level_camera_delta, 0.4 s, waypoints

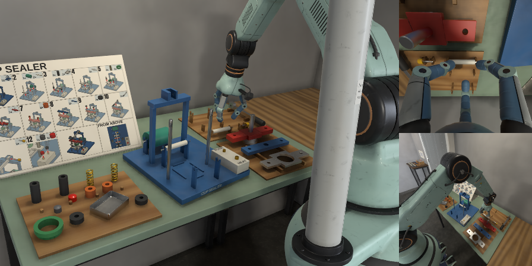R 121 478 1173, -9 99 12, -99 -8 -8, 46, tips 0 -31 146, 27 16 146, -27 16 146. Base. Camera 571, 3 43 90, 100 -7 0

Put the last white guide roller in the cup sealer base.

R499563519501502501499t500500500i500500500m500500500 B500500500
